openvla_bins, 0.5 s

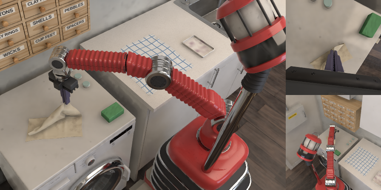R -359 27 1451, -10 64 76, 84 46 -28, 2. Camera 2120, 10 -65 -76

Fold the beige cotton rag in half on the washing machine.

145 159 110 143 150 183 7
